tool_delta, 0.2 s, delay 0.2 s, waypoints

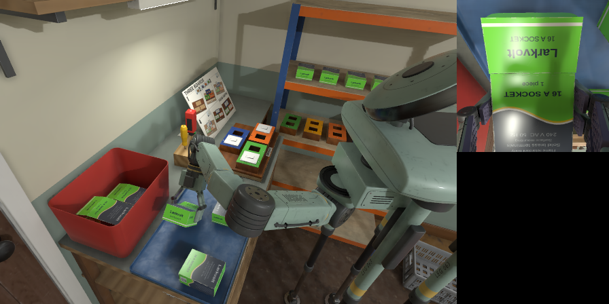R -107 713 577, -20 80 -56, 94 -1 -34, 85. Base. Camera 788, 4 60 80, 100 -6 0

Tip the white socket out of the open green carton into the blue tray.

R453497481500501500492 B500500500
